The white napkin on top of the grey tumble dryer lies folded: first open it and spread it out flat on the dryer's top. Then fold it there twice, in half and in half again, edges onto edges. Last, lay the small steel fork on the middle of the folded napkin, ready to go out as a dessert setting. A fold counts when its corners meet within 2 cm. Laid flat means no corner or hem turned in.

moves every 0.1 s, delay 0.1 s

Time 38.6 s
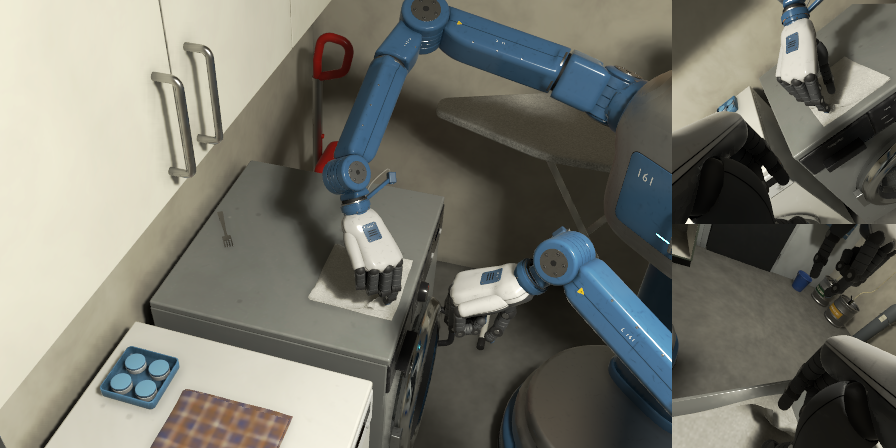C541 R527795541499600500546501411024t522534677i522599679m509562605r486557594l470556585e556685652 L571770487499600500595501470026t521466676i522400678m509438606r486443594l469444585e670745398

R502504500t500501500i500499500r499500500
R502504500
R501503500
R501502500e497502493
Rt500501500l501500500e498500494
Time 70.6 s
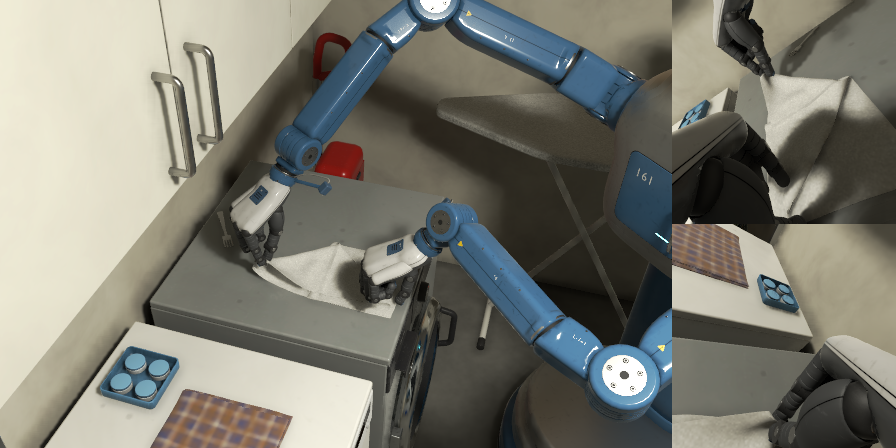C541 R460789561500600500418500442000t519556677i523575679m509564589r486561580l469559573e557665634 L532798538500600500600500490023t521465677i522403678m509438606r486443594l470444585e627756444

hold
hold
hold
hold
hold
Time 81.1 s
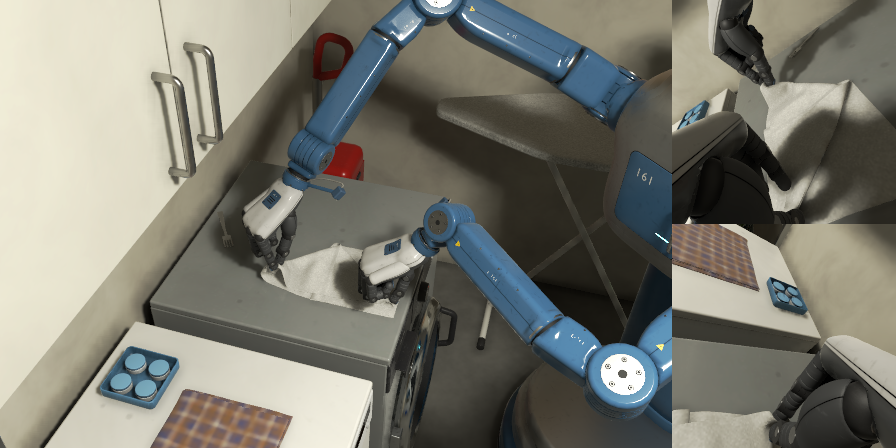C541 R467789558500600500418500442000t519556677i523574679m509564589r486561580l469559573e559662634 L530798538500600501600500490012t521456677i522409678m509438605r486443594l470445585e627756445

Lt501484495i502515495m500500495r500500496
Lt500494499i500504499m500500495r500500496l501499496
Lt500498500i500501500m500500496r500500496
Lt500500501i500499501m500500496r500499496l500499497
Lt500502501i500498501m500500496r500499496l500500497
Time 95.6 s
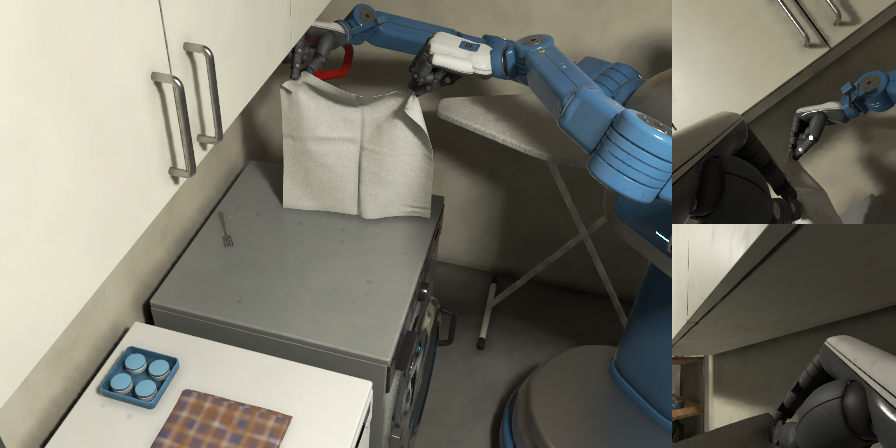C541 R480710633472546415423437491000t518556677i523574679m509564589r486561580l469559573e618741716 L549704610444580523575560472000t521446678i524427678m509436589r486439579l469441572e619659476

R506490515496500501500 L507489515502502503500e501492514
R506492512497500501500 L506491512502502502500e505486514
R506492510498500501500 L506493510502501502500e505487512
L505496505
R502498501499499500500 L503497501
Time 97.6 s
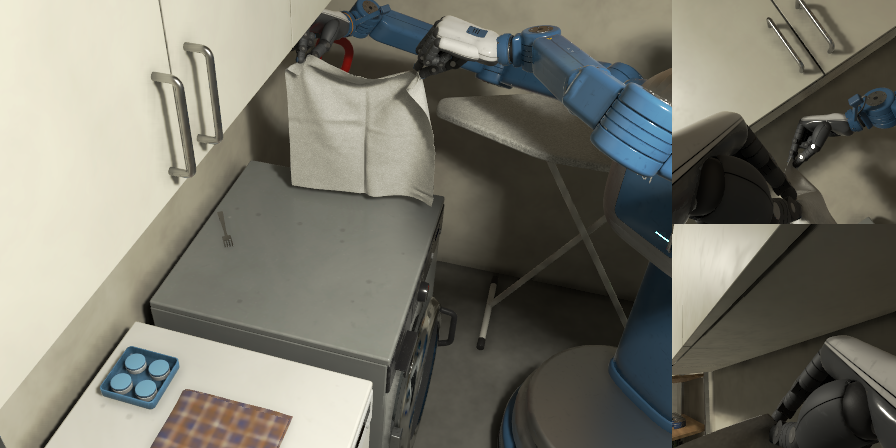C541 R483704643472538412424435496000t518556677i523574679m509564589r486561580l469559573e620747715 L552698620441576528571565472000t521446678i524427678m509436589r486439579l469441572e621653482

hold
hold
hold
hold
hold
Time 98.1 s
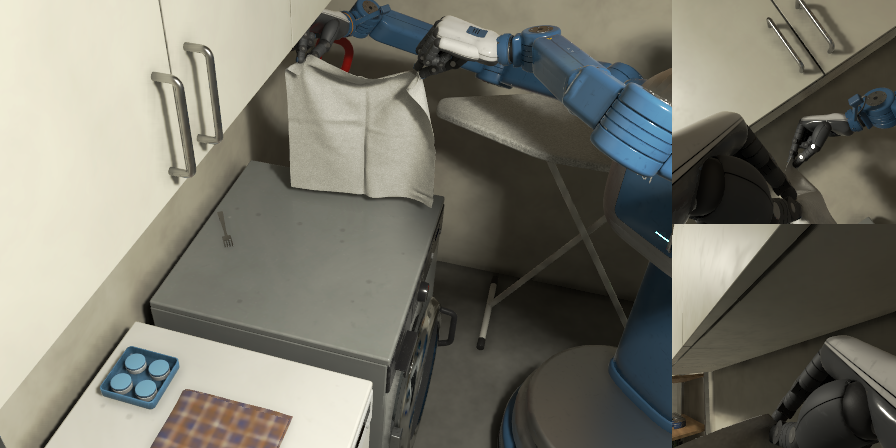C541 R483704643472538412424435496000t518556677i523574679m509564589r486561580l469559573e620747715 L552698620441576528571565472000t521446678i524427678m509436589r486439579l469441572e621653482

hold
hold
hold
hold
hold
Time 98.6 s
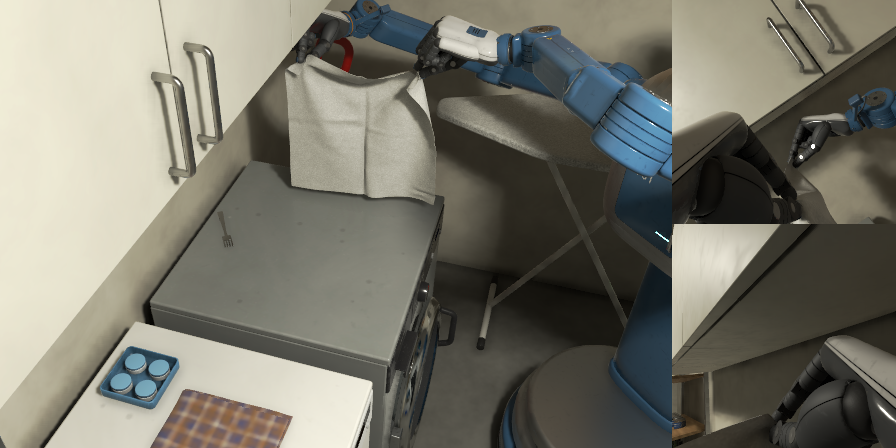C541 R483704643472538412424435496000t518556677i523574679m509564589r486561580l469559573e620747715 L552698620441576528571565472000t521446678i524427678m509436589r486439579l469441572e621653482

hold
hold
hold
hold
hold
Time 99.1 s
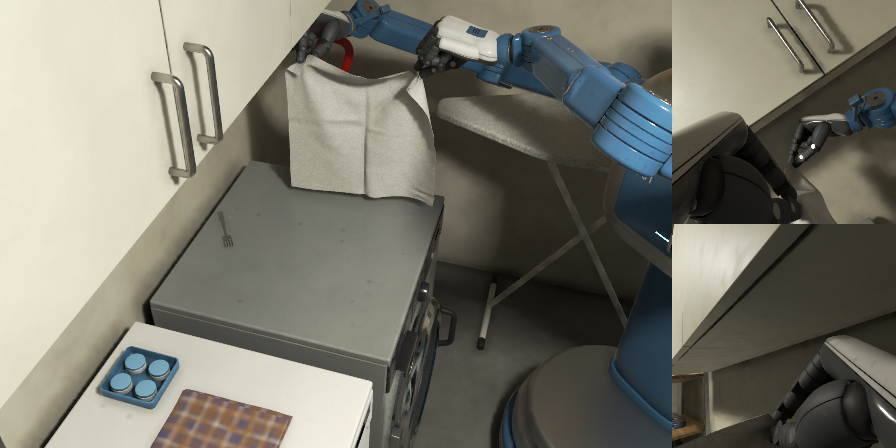C541 R483704643472538412424435496000t518556677i523574679m509564589r486561580l469559573e620747715 L552698620441576528571565472000t521446678i524427678m509436589r486439579l469441572e621653482

hold
hold
hold
R502499499 L501499499
R500502494501500500500 L500503494500500499500
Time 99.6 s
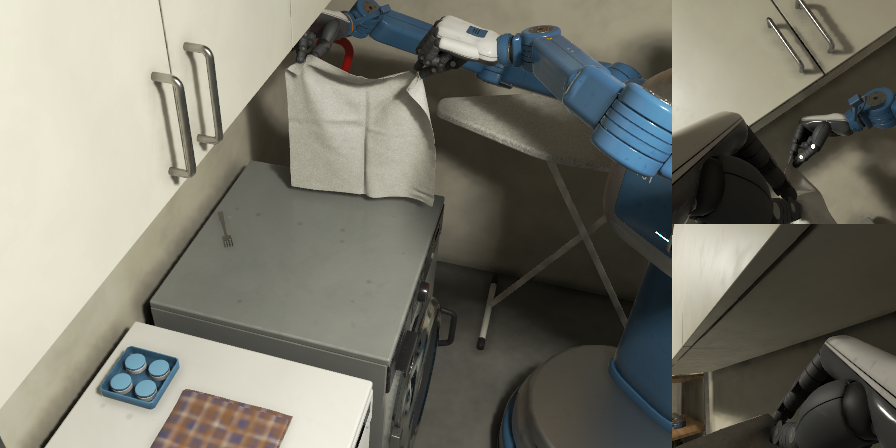C541 R483704643472538412424435496000t518556677i523574679m509564589r486561580l469559573e620747715 L552698620441576528571565472000t521446678i524427678m509436589r486439579l469441572e621653482

R498506488502500500500 L498507487499500498500
R496508483503501500500 L496509482499500497500
R496510480503501499500 L495511479499499497500
R495512478504500499500 L494513477499499496500e501504487
R494516476504500499500 L494516475498499496500
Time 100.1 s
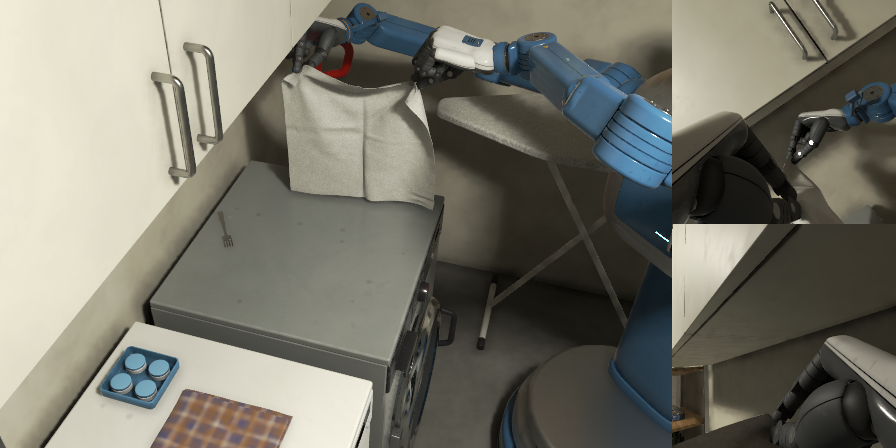C541 R481709636472541413424435494000t518556677i523574679m509564589r486561580l469559573e619745715 L550703613444578527573562472000t521446678i524427678m509436589r486439579l469441572e621655476

R493518473505501499500 L492518472498498495500
R493520471507501498500e489477501 L492521471498498495500
R493521470508500498500 L491522470497499495500e498514481
R493522470509500497500 L492524470497499494500e493527479
R492523470509501497500 L492525471498498494500e494528480
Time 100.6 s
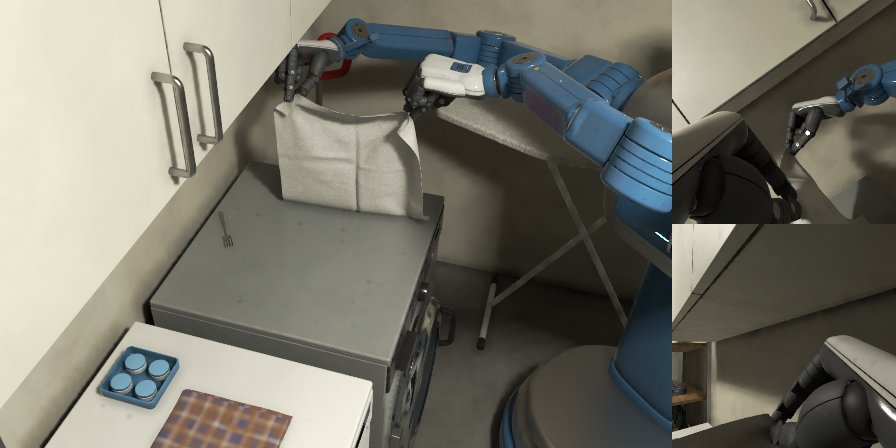C541 R476720622474551418422439486000t518556677i523574679m509564589r486561580l469559573e613735716 L545714598450584522579554471000t521446678i524427678m509436589r486439579l469441572e621660466

R492524470510501497500 L492526472498498495500e498519484
R494523473510501498500 L492526472497499495500e500513486
R495520474509501498500 L492525472497499494500e501510487
R495520475509501498500 L492526472497498494500e501509488
R495521475509500497500 L492526472497498495500e501510489
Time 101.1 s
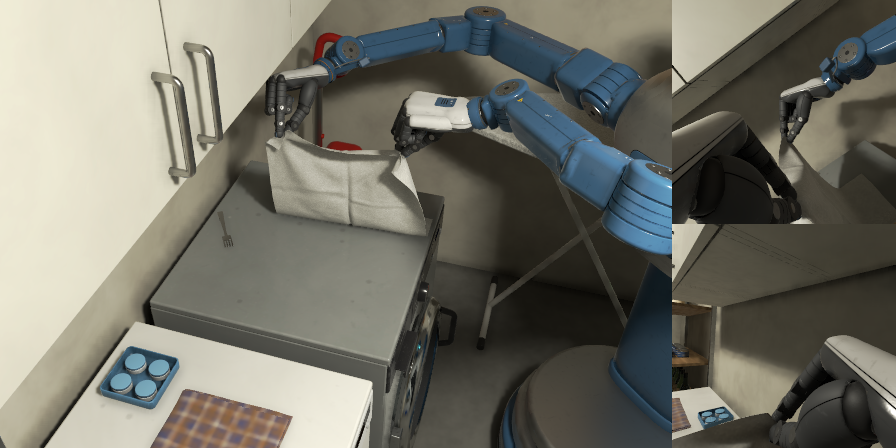C541 R471734608477566428419447477000t518556677i523574679m509564589r486561580l469559573e604717713 L540729583459590517585544471000t521446678i524427678m509436589r486439579l469441572e621669455

R495521473510500497500 L491526472497498495500e501510489
R494523471511501497500 L492526472498498494500e501510490
R493523470511501498500 L492525471498499494500e501510490
R493524469511501498500 L492525471497499495500e501510491
R493524468511501497500 L491525472497498495500e501510491
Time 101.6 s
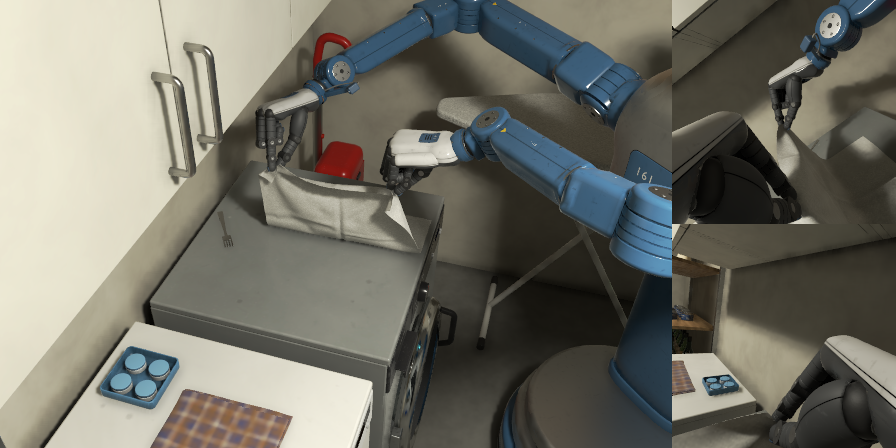C541 R466749594482579441416456468000t518556677i523574679m509564589r486561580l469559573e591695703 L535745567469594512590533472000t521446678i524427678m509436589r486439579l469441572e622674448

R493524468512501497500 L491525472498498494500e500510493
R492524468513500497500 L492525472498498494500e500510493
R492523468513500497500 L492525471498498494500e501509493
R492523468512501497500 L491525471498498494500e501510493
R492522468512501498500 L491524470498498495500e500511494
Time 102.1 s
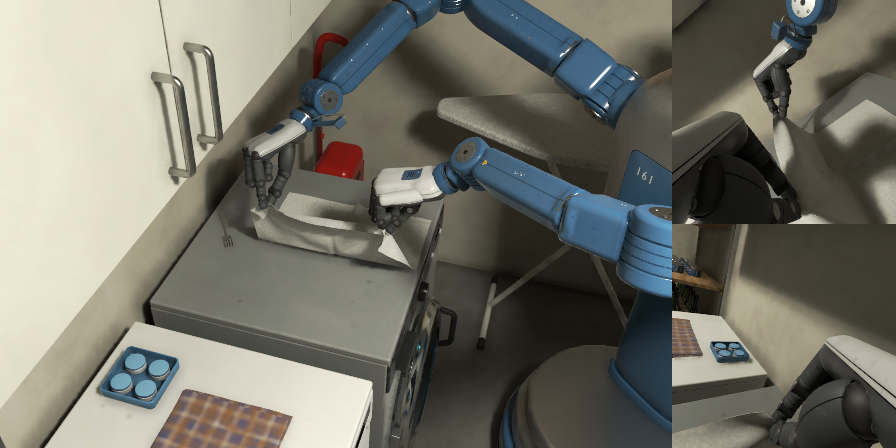C541 R462762580487589457413468461000t518556677i523574679m509564589r486561580l469559573e574671677 L531758554478597507594523473000t521446678i524427678m509436589r486439579l469441572e624679443

R493521469512501497500 L492524471498499495500e500511494
R493520470512501497500 L491525471498499494500e499512496
R494519472511500498500 L491524473498498494500e498512498
R494519474510500498500 L492522474498498495500e498512498
R495516477509501499500e485506451 L493519477499498496500e498511498
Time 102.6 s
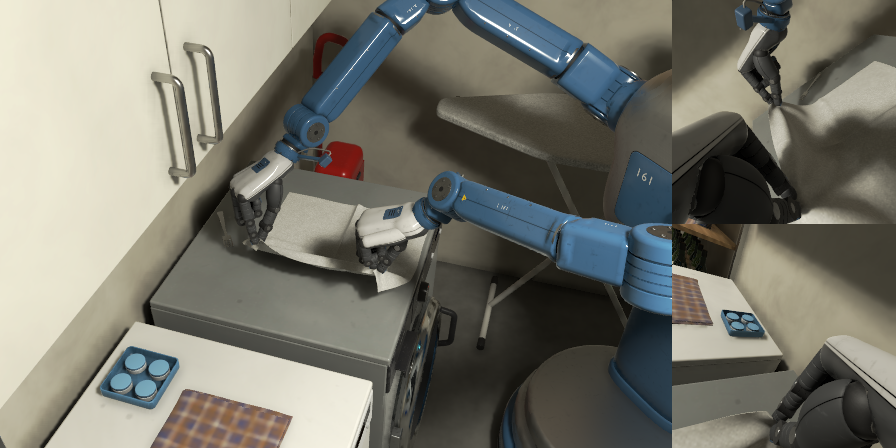C541 R457775564493597476412483456000t518556677i523574679m509564589r486561580l469559573e562660643 L526773538490599503596511475000t521446678i524427678m509436589r486439579l469441572e624684439

R496514479508501499500e486511461 L494517478499499496500
R496511482507500499500e487517474 L495515481498499497500
R497510484506500499500e488521483 L496512485498499497500
R498508488505500500500e489521489 L497510488499499498500
R498505491504500500500e491519492 L498507490499499499500
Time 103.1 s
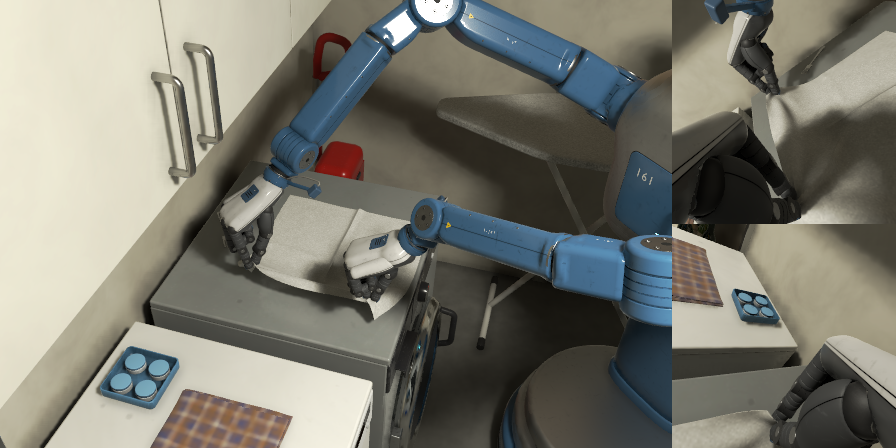C541 R453785553498600492411495454000t518556677i523574679m509564589r486561580l469559573e557664627 L522784525499600501597501477000t521446678i524427678m509436589r486439579l469441572e624688438

R500501494e494514496 L500503494
Re496510498 L501500498500500500500
hold
R502498500
hold
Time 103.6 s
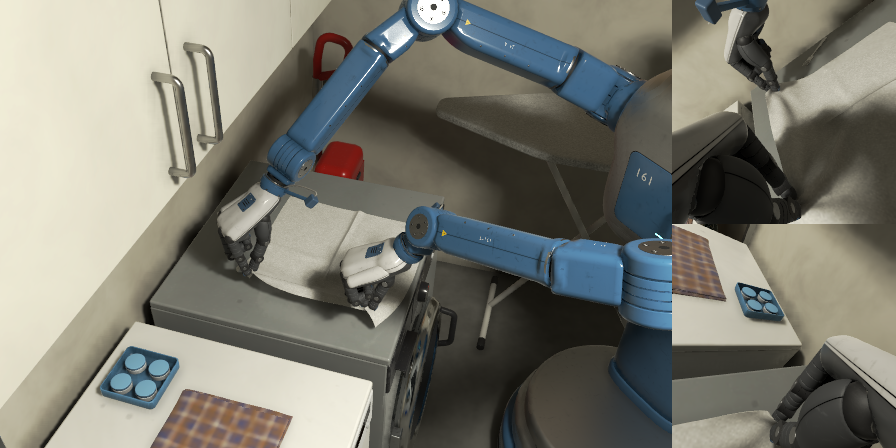C541 R453786551498600495411497454000t518556677i523574679m509564589r486561580l469559573e555667625 L521786522500600500597500478000t521446678i524427678m509436589r486439579l469441572e624689438

hold
R501499499 L501499500
L501499500
R502499500
R502499500
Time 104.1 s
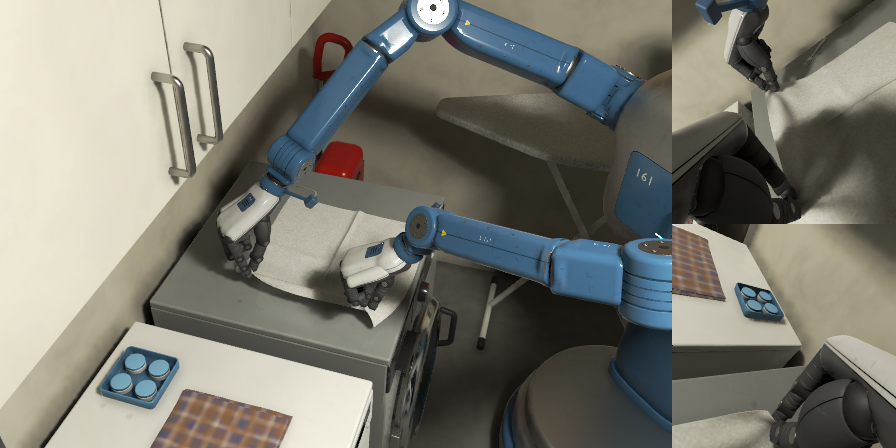C541 R452787551498600495411496454000t518556677i523574679m509564589r486561580l469559573e555668625 L521786522500600500597500478000t521446678i524427678m509436589r486439579l469441572e623689438

hold
hold
hold
L501499500
hold
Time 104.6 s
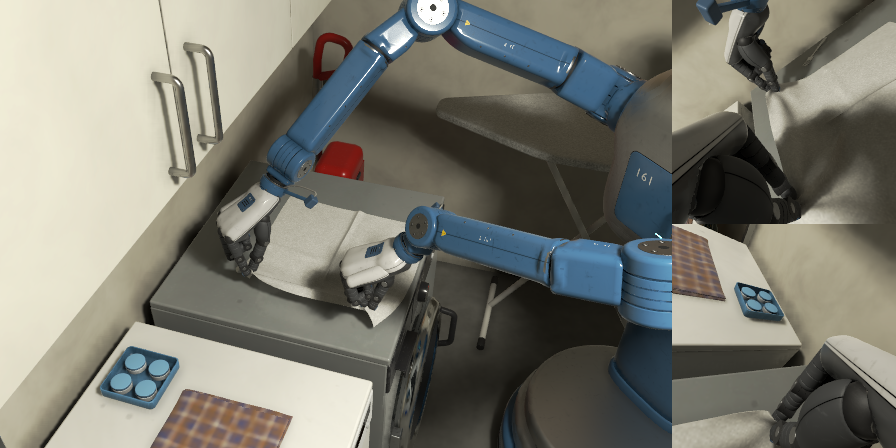C541 R452787551498600495411496454000t518556677i523574679m509564589r486561580l469559573e555668626 L520786523500600500597500478000t521446678i524427678m509436589r486439579l469441572e623689438

hold
hold
hold
hold
hold
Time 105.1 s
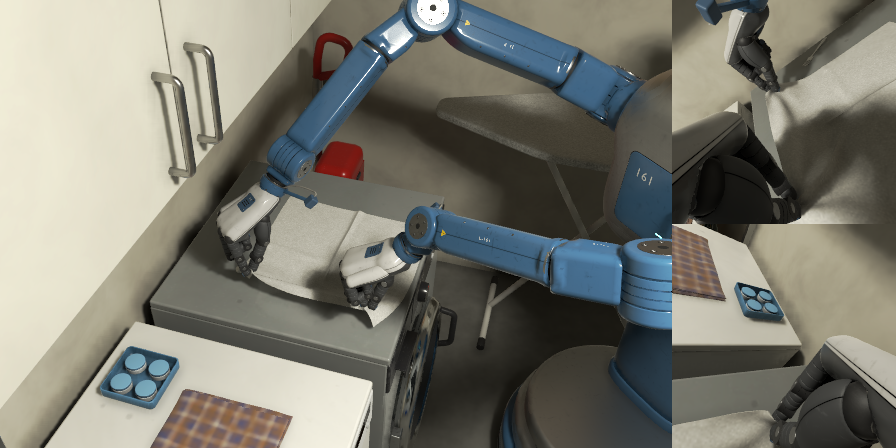C541 R452787551498600495411496454000t518556677i523574679m509564589r486561580l469559573e555668625 L520786523500600500597500478000t521446678i524427678m509436589r486439579l469441572e623689438

hold
hold
hold
hold
hold
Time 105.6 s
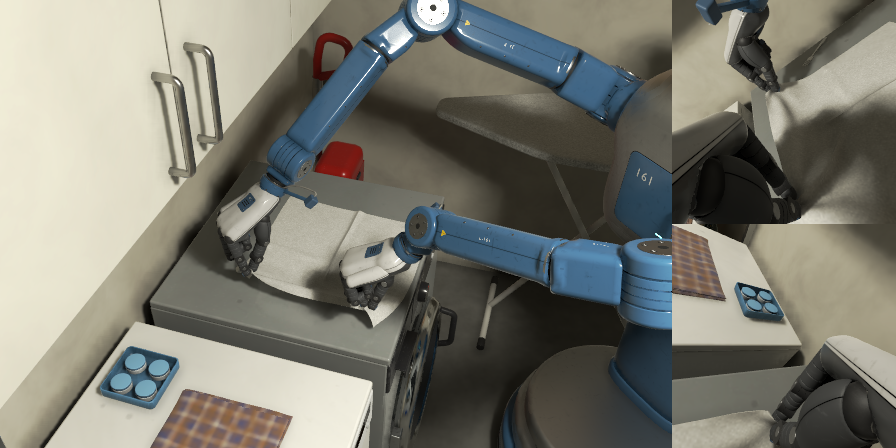C541 R452787551498600495411496454000t518556677i523574679m509564589r486561580l469559573e555668625 L520786523500600500597500478000t521446678i524427678m509436589r486439579l469441572e623689438

hold
hold
hold
hold
hold
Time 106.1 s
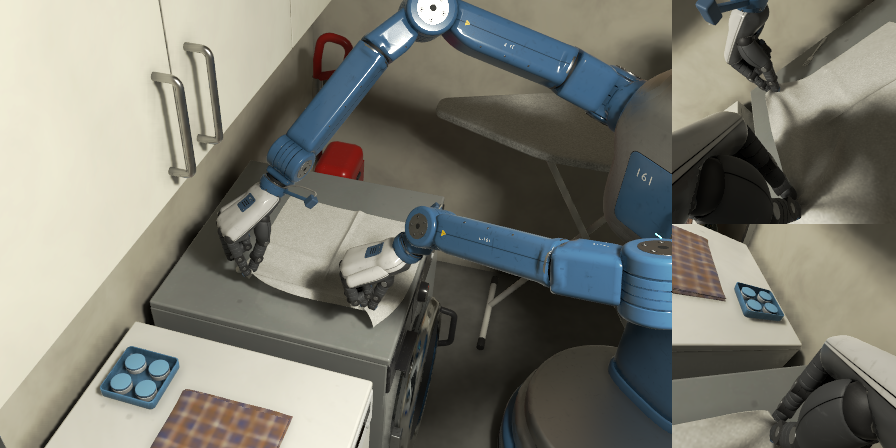C541 R452787551498600495411496454000t518556677i523574679m509564589r486561580l469559573e555668625 L520786523500600500597500478000t521446678i524427678m509436589r486439579l469441572e623689438

hold
R502499500499501503500e497505497 L502500499
R502499500498501506500e498503499 L502501499
R503499499498501506500e499504502 L502502499
R503500500498501506500e498507504
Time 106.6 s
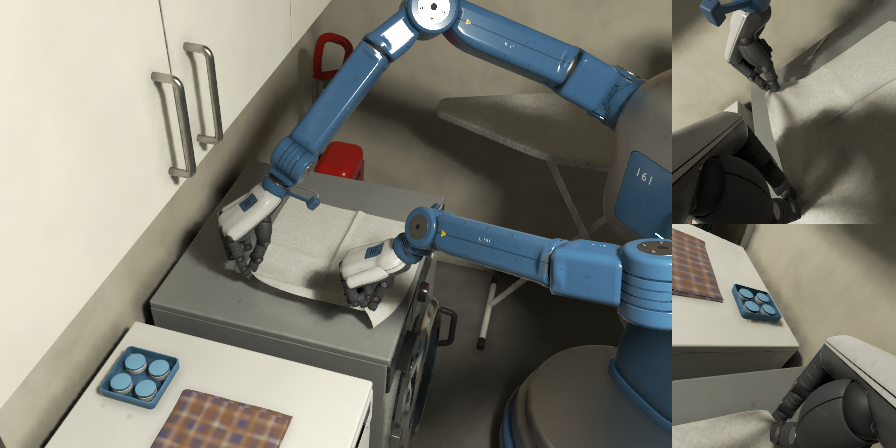C541 R452787551496600494411494455000t518556677i523574679m509564589r486561580l469559573e555666625 L520787523500600500597500478000t521446678i524427678m509436589r486439579l469441572e623689438

R503501501498501505500 L502501500500501500500
R503501500497501505500e496513511 L501501500
R504502499497501505500 L501501500
R504502498498500505500 L502501499
R502501500498501505500 L502501499
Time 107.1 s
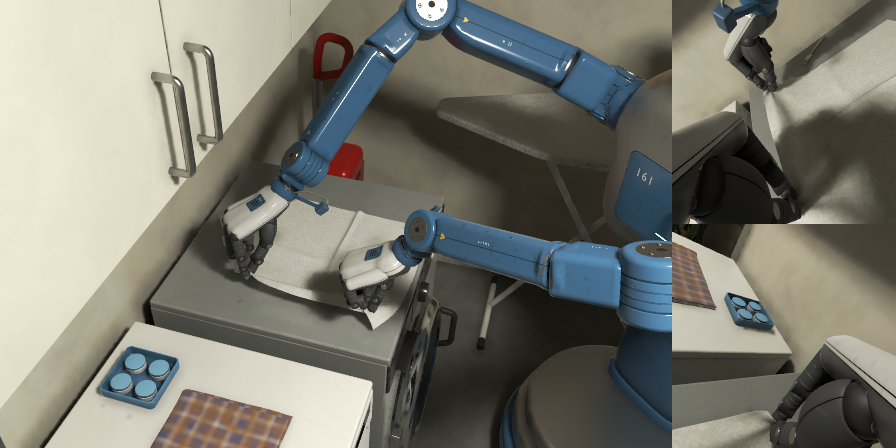C541 R452788551486598490411483457000t518556677i523574679m509564589r486561580l469559573e555671634 L520788522500600500597500477000t521446678i524427678m509436589r486439579l469441572e623690438

R502500499496501507500 L502502499
R502501501495502509500e497536527 L502503499
R501501503494502510500e498525516 L501503499500501500500
R501501501494502511500e498512503 L501503499
R502502499494501511500e497505495 L502504498
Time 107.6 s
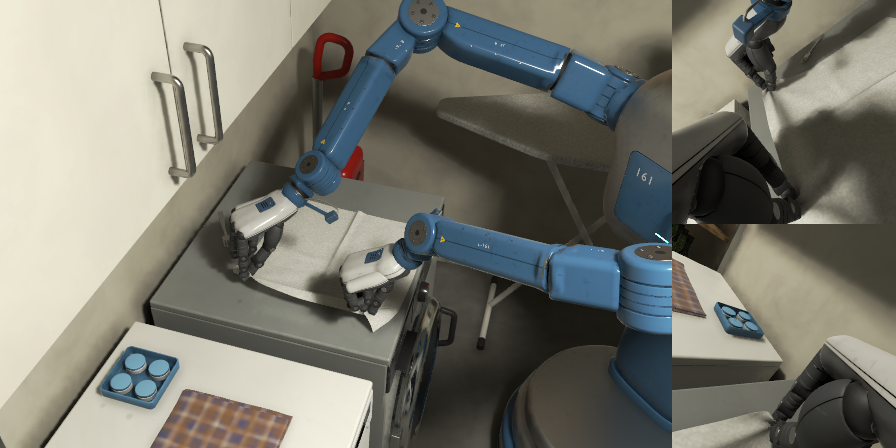C541 R452789550472595484414468461000t518556677i523574679m509564589r486561580l469559573e555684648 L520790522500600500597500476000t521446678i524427678m509436589r486439579l469441572e623691438

R503503498494501511500e496504491 L502504498
R502503498494502512500e495504487 L502504499500501500500
R502504499494502511500e494504483 L502504500
R502503499495501509500e494502481 L502504500
R502502500496501508500e494501480 L502503499
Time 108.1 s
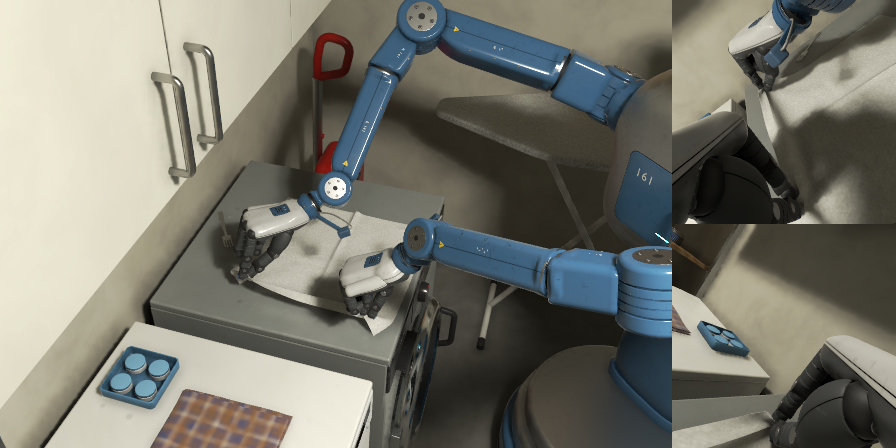C541 R451790549453585476421447468000t518556677i523574679m509564589r486561580l469559573e554684645 L520793522500600500597500475000t521446678i524427678m509436589r486439579l469441572e623693438

hold
hold
hold
hold
hold
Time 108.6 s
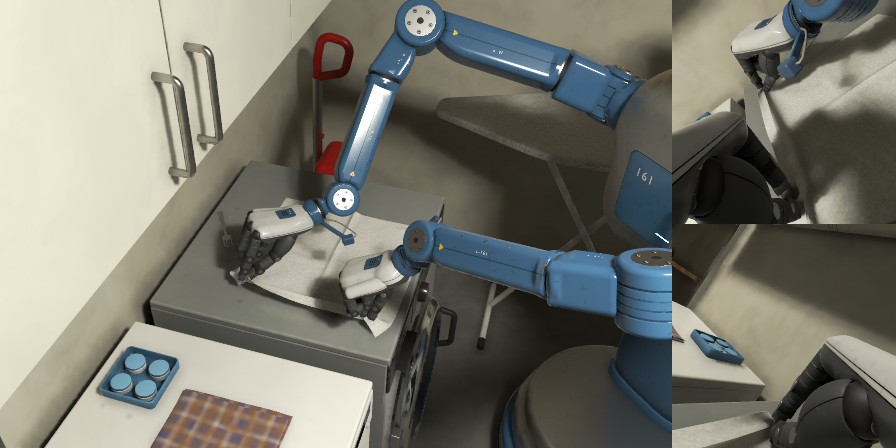C541 R452791549447580473425440471000t518556677i523574679m509564589r486561580l469559573e553683641 L520794522500600500597500475000t521446678i524427678m509436589r486439579l469441572e623694438

R500499500
hold
hold
hold
hold
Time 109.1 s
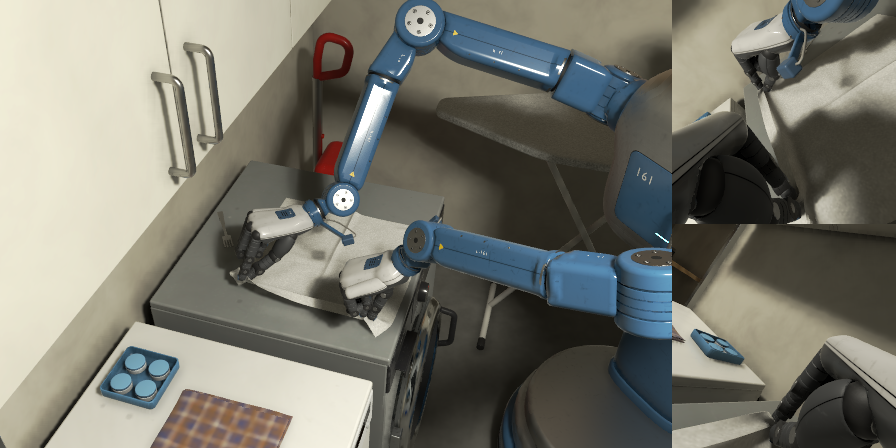C541 R451791549447580473425441471000t518556677i523574679m509564589r486561580l469559573e553683641 L520794522500600500597500475000t521446678i524427678m509436589r486439579l469441572e623694438

hold
hold
hold
hold
R501501500501500498500 L502501499500502500500
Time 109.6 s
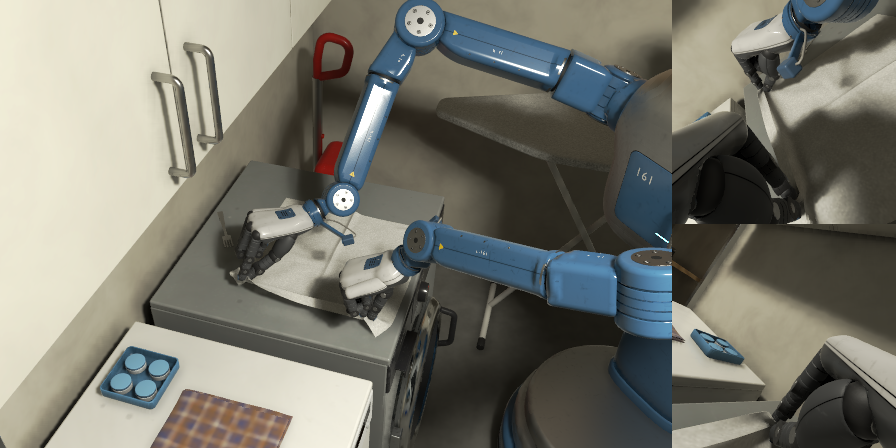C541 R451791549447580473425441471000t518556677i523574679m509564589r486561580l469559573e553683641 L520794522500600500597500475000t521446678i524427678m509436589r486439579l469441572e623694438

R502503498502500496500 L502504499
R503503497503500495500 L501506498500502501500
R503503497504500495500 L501506499500503501500
R503503498504500495500e498500491 L501505499
R503502498503500496500 L502504500500502500500
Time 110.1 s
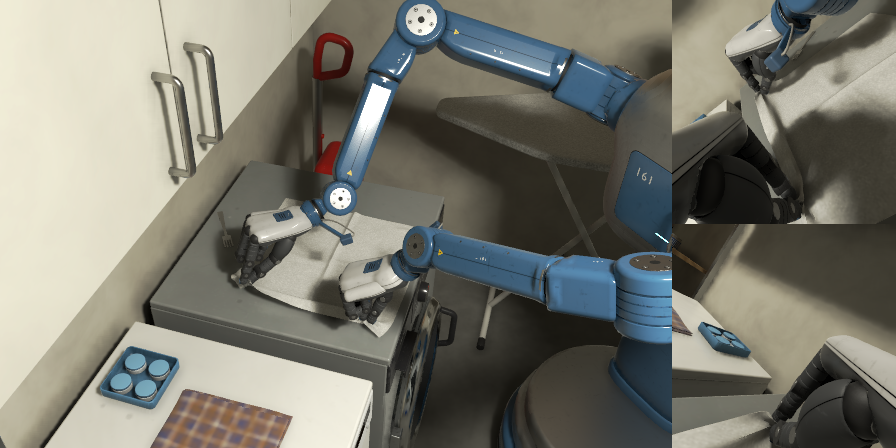C541 R452793548452584475422446470000t518556677i523574679m509564589r486561580l469559573e553681638 L520796522500600500596500472000t521446678i524427678m509436589r486439579l469441572e623696437

R503502499502500497500 L502503500
R503500499501500497500 L502501500500501500500
R502500499501500498500 L502500499
hold
R502498499 L501499500
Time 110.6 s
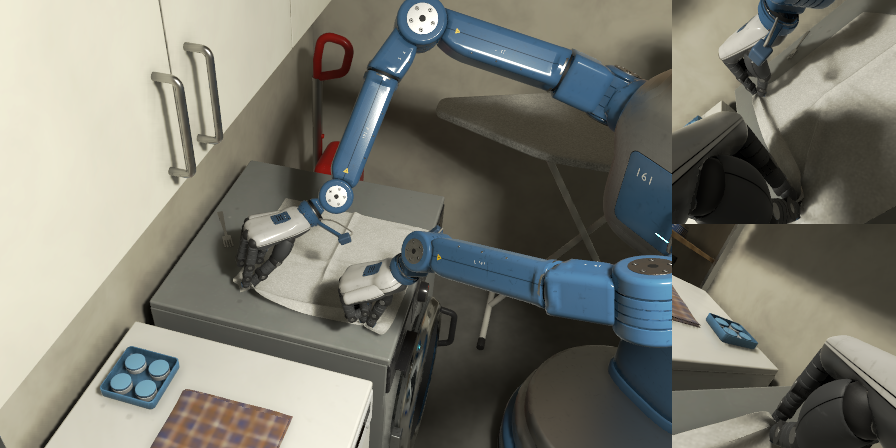C541 R453795548458588478418453467000t518556677i523574679m509564589r486561580l469559573e553679636 L520798522500600500595500469000t520446677i524428678m509436589r486439579l469441572e622697437

hold
hold
hold
hold
hold
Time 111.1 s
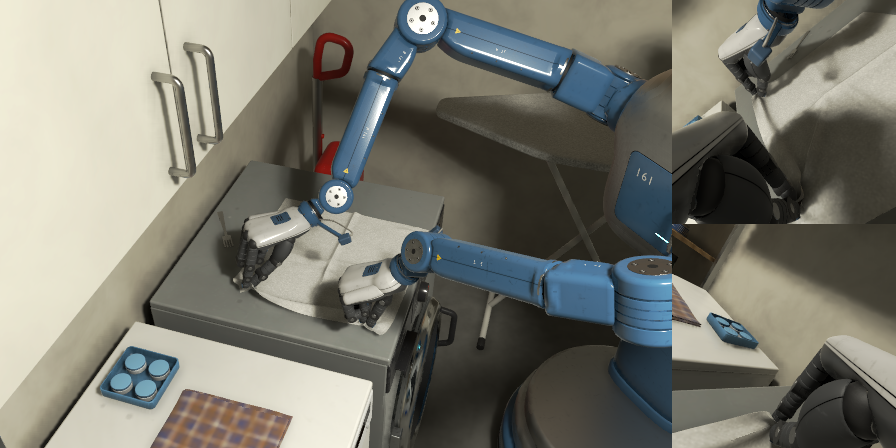C541 R453795548458588478418453467000t518556677i523574679m509564589r486561580l469559573e553679636 L520798522500600500595500469000t520446677i524428678m509436589r486439579l469441572e622697437

hold
hold
Rt506523492i504478491m500499502r500499502l501500502 Lt504477491i504521491m500501503r500501502l501501502
Rt504504497i500498497m500499508l501499504 Lt503498497i500496500m500502509r500501505l502504504
Rt503488500i498515500m500498514r500498507l500499507 Lt502515499i497480500m500501509r500501508l501503510
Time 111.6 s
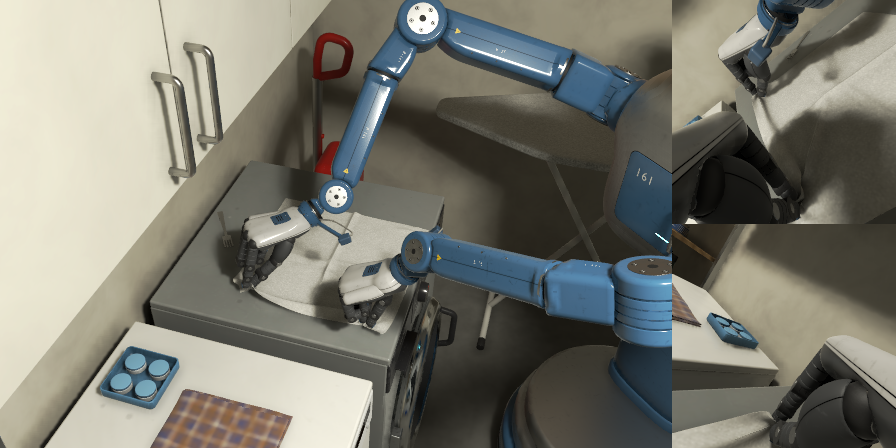C541 R453795548458588478418453467000t518556677i523574679m509564590r486561580l469559573e553679636 L520798522500600500595500469000t519446677i524428678m509436590r486439580l469441572e622697437

Rt504484500i498517500m500499512r500497511l501497509 Lt501520500i496475500m500502511r500503511l501503507
Rt502484501i498517500l501498507 Li498483499m500500504r500502508l500501503
Rt500493500i499507500m500500503r500499506l501498504 Lt500507501i499492500m500500503r500502504l500500503
Rt500499500i500502500 Lm500500503r500500502
Rl500500501 Lm500500503
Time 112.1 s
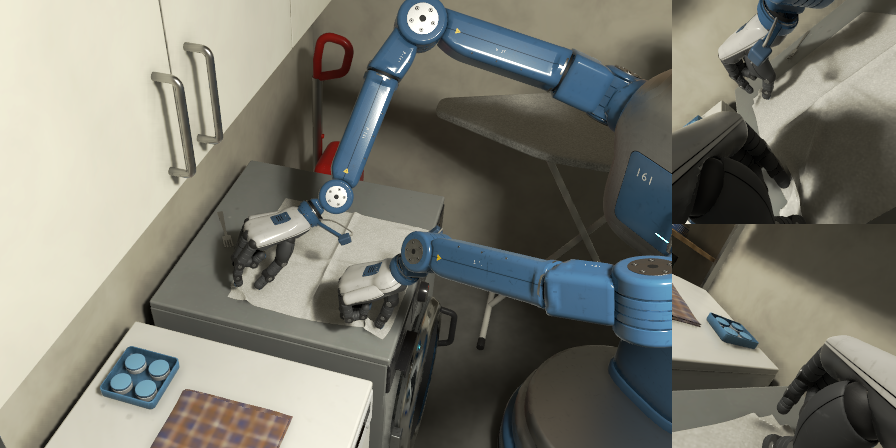C541 R453795548458588478418453467016t522540676i521593678m509562605r486557593l470556584e553679636 L520798522500600500595500469022t521465677i522405678m509438602r486443593l470445582e622697437

Ri500499500 Lm500500502l500500502
hold
R501498500 L503498499
R500498499
L504499499
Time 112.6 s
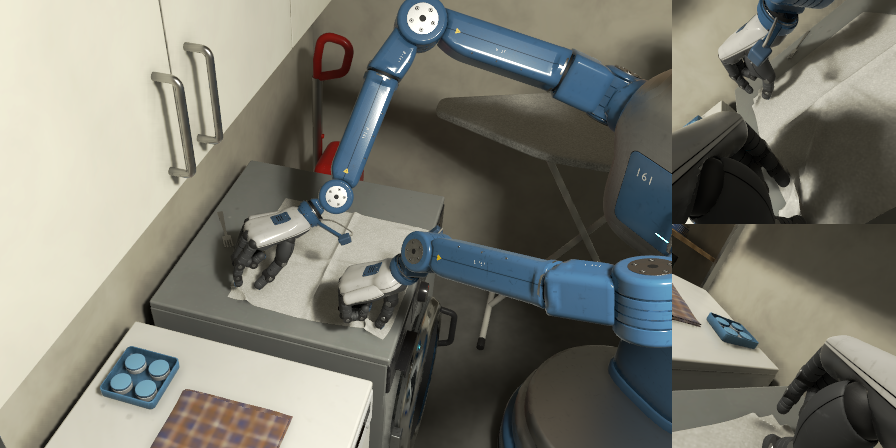C541 R453795548458588478418453467015t522541676i522592678m509562606r486557594l470555585e553679636 L520798522500600500595500469023t521465677i521403678m509438605r486443594l469445585e623697437

R500498499 L505499499
L505499498
R500497499 L505499498
L505499499
R500497499 L505499499
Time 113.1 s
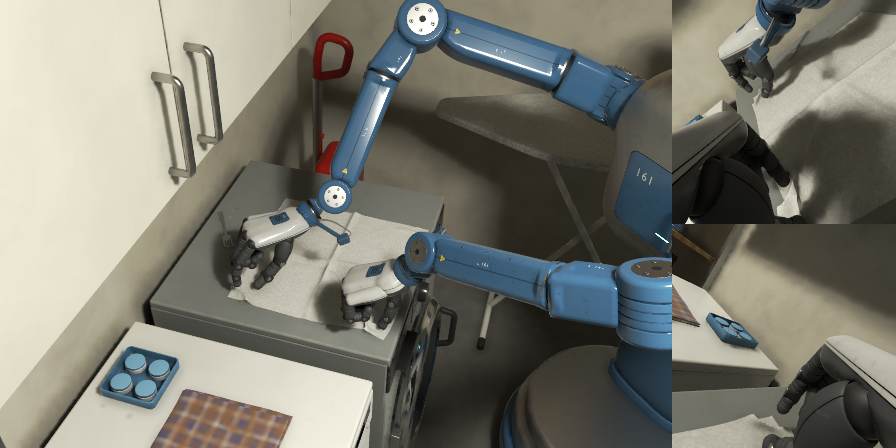C541 R452795547458588478418453467015t522541676i522592678m509562606r486557594l470555585e553679636 L522798521500600500595500469023t521465677i521403678m509438605r486443594l469445585e623697436

L505499499
R501498499 L506499498
R500498499 L505499498
R500497499 L504498498
R500497499 L504499499
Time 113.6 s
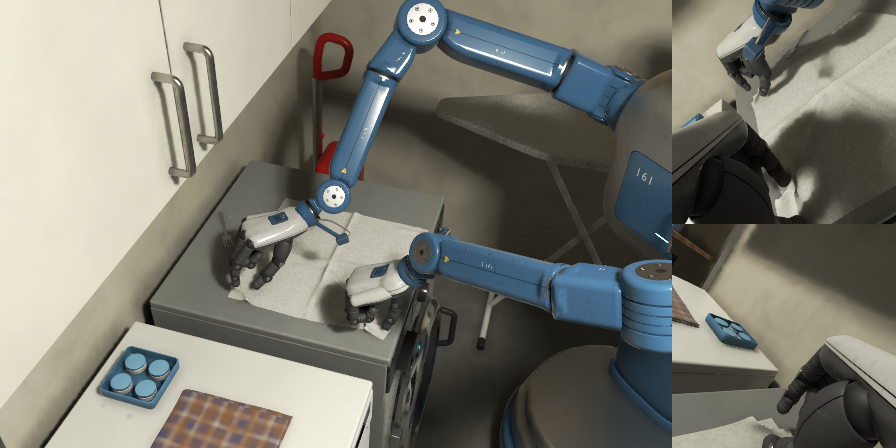C541 R452794547458588478418453467015t522541676i522592678m509562606r486557594l470555585e552679635 L524798520500600500595500469023t521465677i521403678m509438605r486443594l469445585e624697434

hold
R501498499
hold
hold
L501499500
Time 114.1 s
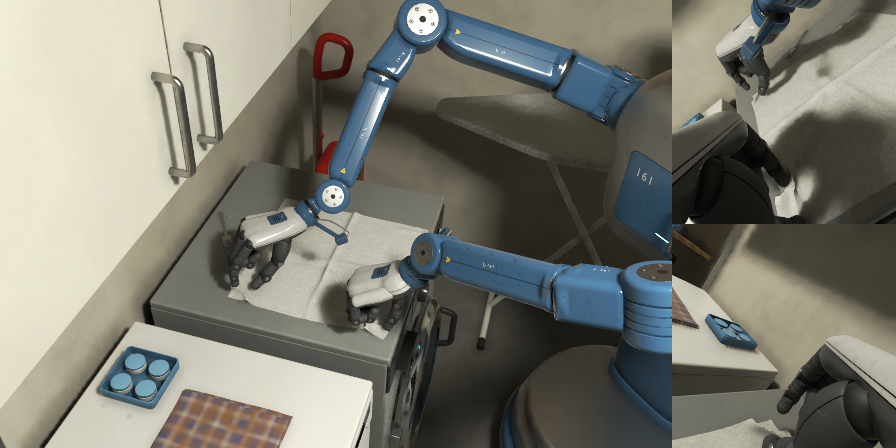C541 R451794547458588478418453467015t522541676i522592678m509562606r486557594l470555585e552679635 L524798520500600500595500469023t521465677i521403678m509438605r486443594l469445585e625697434

hold
hold
hold
Lt500504500i500496500
Lt500507500i500493500
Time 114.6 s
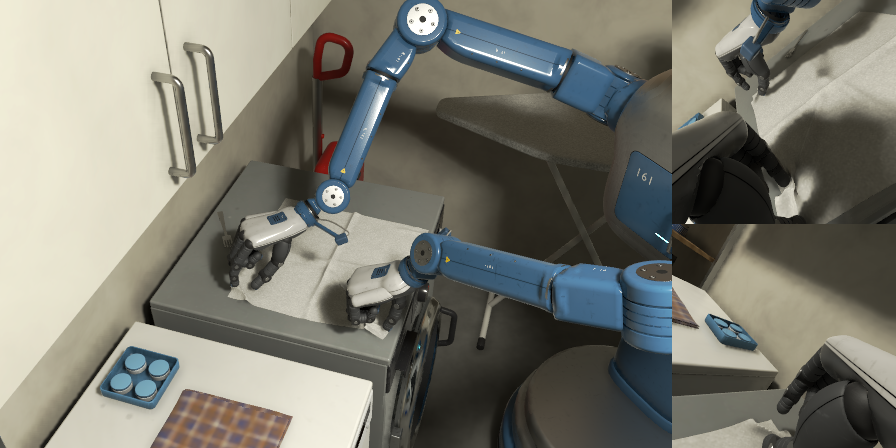C541 R451794547458588478418453467015t522541676i522592678m509562606r486557594l470555585e552679635 L524798520500600500595500469023t521465677i521403678m509438605r486443594l469445585e625697434

Lt501510500i500490500
Li500492500
hold
hold
hold
